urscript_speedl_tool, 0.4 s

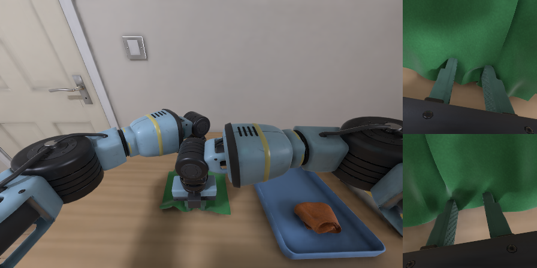R -18 410 235, 0 100 6, 100 0 2, 33. L -17 409 371, 1 100 -6, -100 0 -2, 33. Base. Head 0 32. Camera 1183, 0 53 85, 100 0 0

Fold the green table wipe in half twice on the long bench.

speedl(in_tool([0.000, -0.002, 0.000, 0.02, -0.02, 0.00]), a=5) # right
rq_move(140) # right
speedl(in_tool([0.000, -0.001, 0.000, 0.00, -0.01, 0.00]), a=5) # left
rq_move(140) # left
set_base([0.000, 0.000, 0.000])
set_head([0.00, 0.00])
